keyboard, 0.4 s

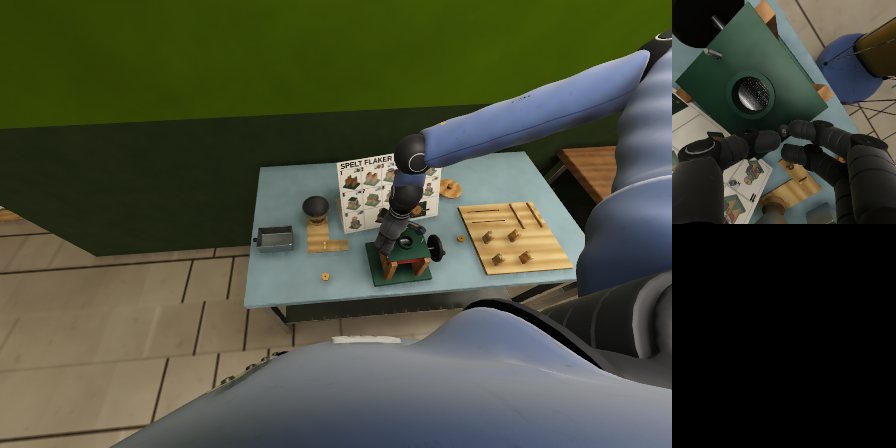R 173 737 401, 0 100 0, -59 0 -81, 4, tips 0 -15 158, 15 14 161, -15 7 159. Base. Camera 890, 0 84 54, 100 0 0

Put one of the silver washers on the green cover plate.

> z9 thumb 0 -7 1 index 0 8 1 middle 0 9 0
